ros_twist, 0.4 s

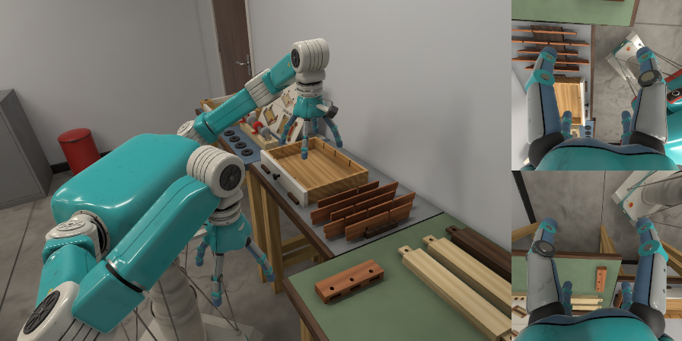R 426 -247 249, 0 0 -100, 0 100 0, 126, tips 0 -73 123, 72 0 123, 0 72 123, -72 0 123. L 499 125 338, 0 0 -100, 0 -100 0, 126, tips 0 73 123, 73 0 123, 0 -73 123, -73 0 123. Base. Camera 652 -629 710, -33 80 -50, 94 33 -10

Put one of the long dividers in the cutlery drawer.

right_twist: {linear: {x: 0.004, y: 0.001, z: -0.001}, angular: {x: 0.00, y: 0.00, z: 0.00}}
right_gripper: {position: 0.126}
right_thumb: {thumb_x: 0.000, thumb_y: 0.000, thumb_z: 0.000}
right_index: {index_x: 0.000, index_y: 0.000, index_z: 0.000}
right_middle: {middle_x: 0.000, middle_y: 0.000, middle_z: 0.000}
right_ring: {ring_x: 0.000, ring_y: 0.000, ring_z: 0.000}
left_twist: {linear: {x: 0.003, y: 0.000, z: -0.002}, angular: {x: 0.00, y: 0.00, z: 0.00}}
left_gripper: {position: 0.126}
left_thumb: {thumb_x: 0.000, thumb_y: 0.000, thumb_z: 0.000}
left_index: {index_x: 0.000, index_y: 0.000, index_z: 0.000}
left_middle: {middle_x: 0.000, middle_y: 0.000, middle_z: 0.000}
left_ring: {ring_x: 0.000, ring_y: 0.000, ring_z: 0.000}
cmd_vel: {linear: {x: 0.124, y: 0.012}, angular: {z: -0.397}}
